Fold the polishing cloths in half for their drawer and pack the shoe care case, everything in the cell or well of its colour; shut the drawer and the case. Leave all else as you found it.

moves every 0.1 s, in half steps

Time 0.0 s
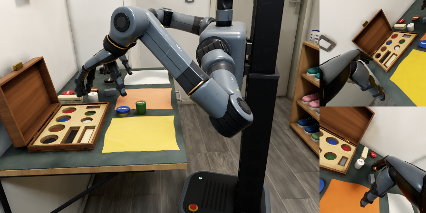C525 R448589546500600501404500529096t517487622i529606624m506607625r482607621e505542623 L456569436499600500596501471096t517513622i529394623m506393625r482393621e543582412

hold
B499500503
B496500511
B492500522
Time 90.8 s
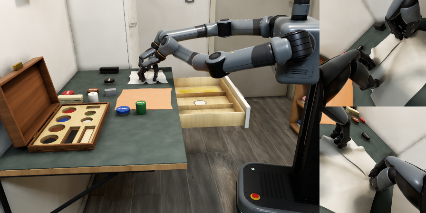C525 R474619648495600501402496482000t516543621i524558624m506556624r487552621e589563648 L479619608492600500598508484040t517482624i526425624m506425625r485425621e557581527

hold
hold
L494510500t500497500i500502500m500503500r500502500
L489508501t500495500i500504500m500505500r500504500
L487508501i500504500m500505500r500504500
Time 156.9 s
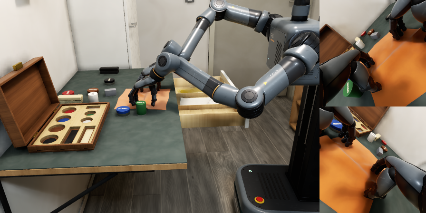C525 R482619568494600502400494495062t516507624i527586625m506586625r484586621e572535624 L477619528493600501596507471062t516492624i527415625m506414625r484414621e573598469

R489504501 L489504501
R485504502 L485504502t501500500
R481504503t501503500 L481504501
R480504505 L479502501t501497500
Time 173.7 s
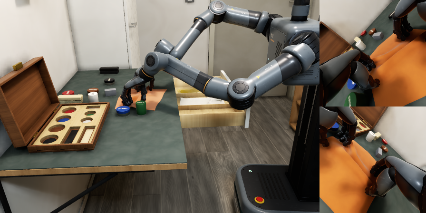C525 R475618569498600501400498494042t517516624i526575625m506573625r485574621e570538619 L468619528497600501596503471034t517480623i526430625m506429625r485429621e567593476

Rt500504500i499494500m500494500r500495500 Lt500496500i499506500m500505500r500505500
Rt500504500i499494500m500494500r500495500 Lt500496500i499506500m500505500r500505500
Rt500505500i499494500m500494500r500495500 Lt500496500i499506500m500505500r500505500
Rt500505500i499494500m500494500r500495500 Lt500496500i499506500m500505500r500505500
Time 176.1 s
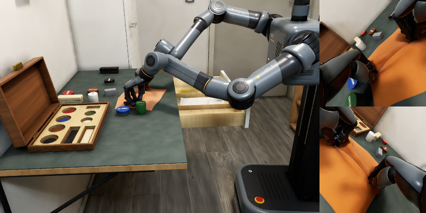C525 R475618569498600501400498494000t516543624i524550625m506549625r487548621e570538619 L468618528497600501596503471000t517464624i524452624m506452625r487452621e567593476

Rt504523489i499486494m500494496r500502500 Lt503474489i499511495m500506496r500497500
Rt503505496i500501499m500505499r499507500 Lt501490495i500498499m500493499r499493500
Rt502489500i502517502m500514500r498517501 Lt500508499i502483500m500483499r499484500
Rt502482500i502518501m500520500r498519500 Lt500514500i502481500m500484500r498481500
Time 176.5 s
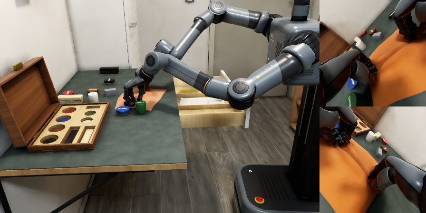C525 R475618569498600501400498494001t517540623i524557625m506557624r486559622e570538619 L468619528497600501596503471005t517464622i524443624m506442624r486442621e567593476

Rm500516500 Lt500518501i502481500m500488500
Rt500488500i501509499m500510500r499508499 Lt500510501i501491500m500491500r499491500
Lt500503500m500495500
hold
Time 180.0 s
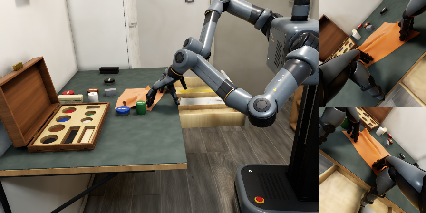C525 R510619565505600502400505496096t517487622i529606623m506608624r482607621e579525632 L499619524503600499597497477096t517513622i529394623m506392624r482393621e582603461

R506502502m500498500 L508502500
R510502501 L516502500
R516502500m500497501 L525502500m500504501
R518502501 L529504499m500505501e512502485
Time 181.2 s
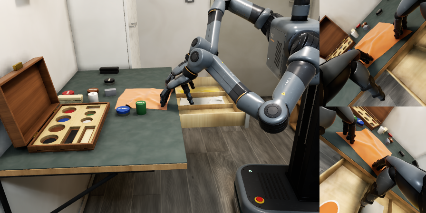C525 R520619566505600502400505496096t517487622i529606623m506607624r482607621e582523635 L514619524503600499597497477096t517513622i529394623m506393624r482393621e590606455

R515502500 L525502500
R513502499 L517502498
L509502498
hold
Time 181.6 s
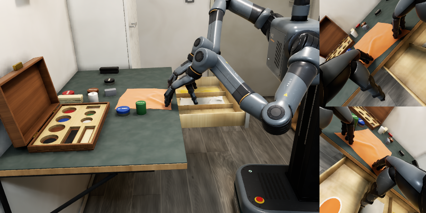C525 R523619566505600502400505496096t517487622i529606623m506607624r482607621e583523636 L518619524503600499597497477096t517513622i529394623m506393624r482393621e592607454

Rm500497501 Lm500504501
hold
R500500500t500503501i499494501m500495500r500497500 L500500500t500497501i500503501m500506501r500503500
R500492500t500504501r500495500 L498490499t500495501i500504501m500506500r500505500
R496478501t500504501m500495500 L494478498i500504501
R484462500t500504501m500497500r500496500 L483464502t500496501i500504501m500503500r500504500
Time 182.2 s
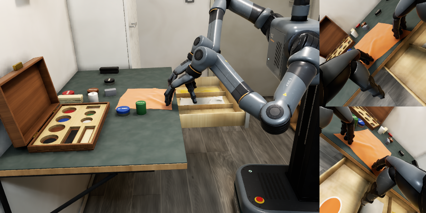C525 R522617566505600502400505496094t517491623i528600625m506602624r482602621e584522636 L518617524504600499597496477094t517509623i529398625m506399625r482398621e590606454

R468460502500502500500m500498500 L470462504i500502500
R451474506499502502500 L449474505501500502500
R435490510499502504500e488504482 L431490504501502504500
R428498508499504504500e481508476 L426500507501502504500
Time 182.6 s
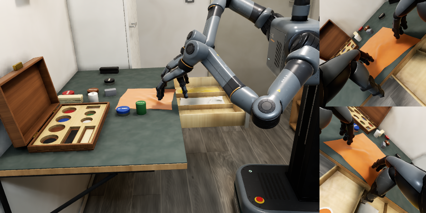C525 R512611567504600501400504497091t517493623i528600624m506601624r483600621e583520634 L507611525503600499597497476090t517507623i528400625m506400625r483400621e583603458

R428498508501504504500e478514475 L428500508
R428498508501504504500e478518475 L428500508501502504500
R428496508500504506500e480520476 L427500510500502506500
R434498505e480522476 L429498510502500507500
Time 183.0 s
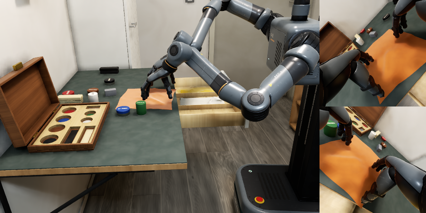C525 R496610568501600502400501500091t517493623i528600624m506600624r483600621e578524628 L491611527501600500597499475090t517507624i528400625m506400625r483400621e575598464

R439500504499502504500e481522476 L435498510
R447504505501502504500 L447504506501502504500
R458510503501502504500 L458510503
R471520501 L471518501
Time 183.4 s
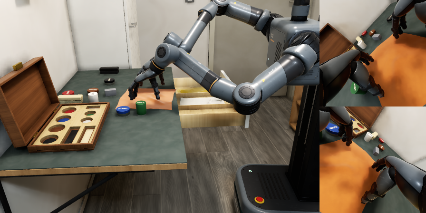C525 R484612569499600502400499502091t517493623i528600624m506600624r483600621e574529623 L478612528499600500597502474090t517507624i528400625m506400625r483400621e570595470

R484524500 L483522502
R494520500 L492518500
R496510499 L496512499
R501504498
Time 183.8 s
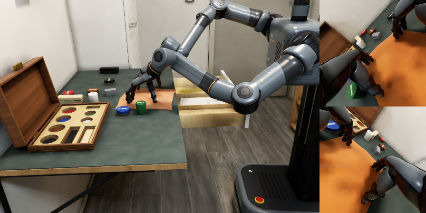C525 R481616569499600502400499502091t517493623i528600624m506600624r483600621e572533621 L476616528498600500597502474090t517507624i528400625m506400625r483400621e570596471

hold
hold
R500502500 L502500501499500502500
R500508500 L502506501
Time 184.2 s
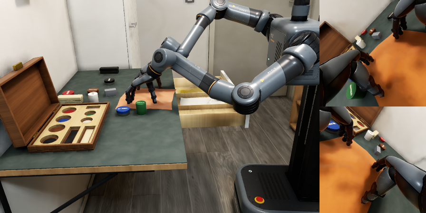C525 R481616569499600502400499502091t517493623i528600624m506600624r483600621e572533621 L476616528497600500597503474090t517507624i528400625m506400625r483400621e570596471

R500514500 L500512500
R499516502 L500516500
R499514502 L500514500
R500508500 L502508501
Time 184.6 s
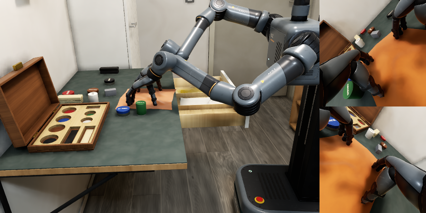C525 R481619569499600502400499502091t517493623i528600624m506600624r483600621e572535621 L476619528497600500597503474090t517507624i528400625m506400625r483400621e571597471

hold
Rt500501500 L500500500
hold
Rt500503500i500496500m500497500r500498500 Lt500497500i500503500m500502500r500502500
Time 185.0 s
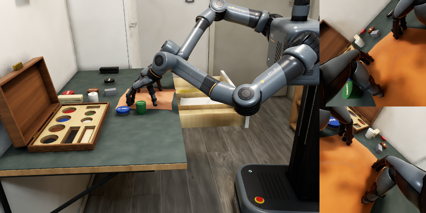C525 R481619569499600502400499502091t517493623i528600624m506600624r483600621e572535621 L476619528497600500597503474090t517507623i528400625m506400625r483400621e571597471

Rt500506500i499494500m500495500r500495500 Lt500494500i499506500m500504500r500504500
Ri499494500m500495500 Lm500504500r500504500
Rt500506500i500495500m500495500r500495500 Lt500495500i500505500m500505500r500504500
Ri500499500m500499500r500495500 Lt500496500i500503500m500505500r500504500
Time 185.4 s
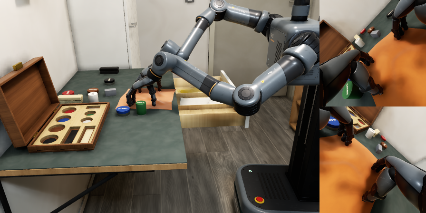C525 R481619569499600502400499502079t517498623i528592625m506595624r483595621e572535621 L476619528497600500597503474078t517501624i528407625m506405625r483404621e571597471

Rt500513501i499493500m500496500r501493500 Lm500501500r501506500
Rt501522500i499488500m500493500r501493500 Lt500488501i500506501m500502500r501507500
Rt501522500i499487500m500492500 Lt501481500i499511500m500504499r501506500
Rt501515500m500494500r500495500 Lt501484500i499509500m500505500
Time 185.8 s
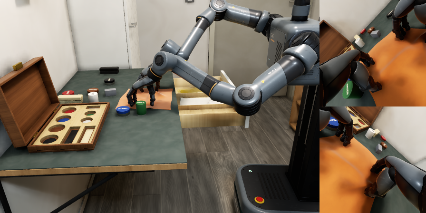C525 R482619569499600502400499502053t517515624i527581625m506588624r484587621e572535621 L476619528497600500597503474060t517489624i527416625m506409624r484412621e571597471

Rt500492500i501506500m500499500r500501500 Lt500507499i500496499m500501500r500497500
Rt500483499i501512500m500504500r500505500 Lt499515499
Rt500481499i501511500 Lt499518499i501492500m500498500
Rt500483498 Lt500512499
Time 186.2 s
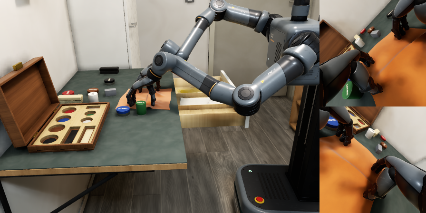C525 R481619569499600502400499502072t517502623i528591625m506591624r483591621e572535621 L476619528497600500597503474074t516500623i528409625m506409625r483409621e571597471

Rt500488499 Lt500508499
Lt500501500
Rt500503500 Lt500495501
Rt500507501 Lt500494501
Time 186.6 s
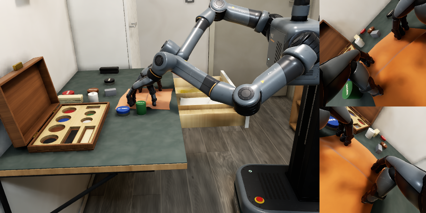C525 R481619569499600502400499502081t517494623i528591625m506592624r483591621e572535621 L476619528497600500597503474078t517503623i528408625m506409625r483409621e571597471

Rt500509501
Rt500505501 Lt500497500
Rt500505501 Lt500497500
Lt500498500
Rt500505500
hold
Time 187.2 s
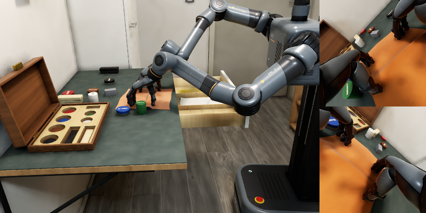C525 R481619569499600502400499502074t517501624i528591625m506592624r483591621e572535621 L476619528497600500597503474073t517498624i528408625m506409625r483409621e571597471

hold
hold
Lt500501500
hold
hold
Rt500502501
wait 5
Rt500501500
hold
hold
hold
Lt500499500
hold
Rt500501499
hold
hold
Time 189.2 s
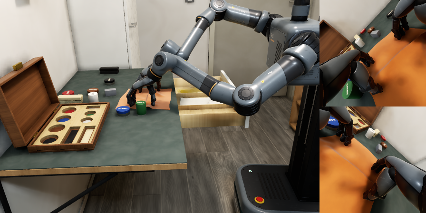C525 R481619569499600502400499502073t517502623i528591625m506592624r483591621e572535621 L476619528497600500597503474073t517498624i528408625m506409625r483409621e571597471

hold
Rt500501500
hold
Rt500500501
hold
hold
hold
Lt500501500
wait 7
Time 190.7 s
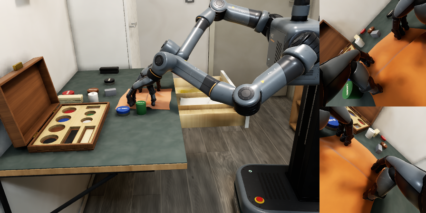C525 R481619569499600502400499502073t517502624i528591625m506592624r483591621e572535621 L476619528497600500597503474073t517498624i528408625m506409625r483409621e571597471

hold
hold
hold
Lt500499500
Rt500500499
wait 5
Rt501500501
hold
hold
hold
Lt501495500i499506500m500505500r500505500
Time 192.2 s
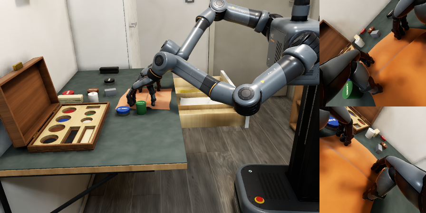C525 R481619569499600502400499502073t517502624i528591625m506592624r483591621e572535621 L476619528497600500597503474073t517498624i528408625m506409625r483409621e571597471

Lt503484500i499512500m500509500r501511500
Li499512500m500509500r501511500
Rt500499500 Li499511500m500509500r501510500
Li499507500m500508500r501508500
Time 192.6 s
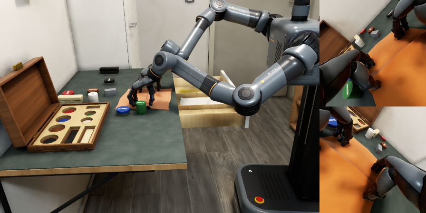C525 R481619569499600502400499502073t517502624i528591625m506592624r483591621e572535621 L476619528497600500597503474049t519485624i526421625m506418625r484420621e571597471

Lm500507500
hold
hold
Lt500498500
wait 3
Rt501506500i499493500m500493500r501493500
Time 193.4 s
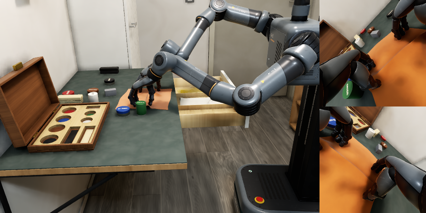C525 R481619569499600502400499502073t517502624i528591625m506592624r483591621e572535621 L476619528497600500597503474042t519483624i526425625m506425625r485425621e571597471

Rt502514500i499488500m500491500r501489500
Ri499488500m500491500r501489500
Ri499492500m500492500r501492500
Rm500493500
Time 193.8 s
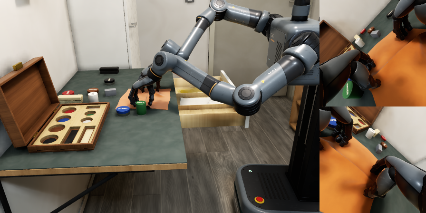C525 R482619569499600502400499502054t518510624i526579625m506582624r484580621e572535621 L476619528497600500597503474041t519483624i526425625m506425625r485425621e571597471

hold
Ri500499500
hold
hold
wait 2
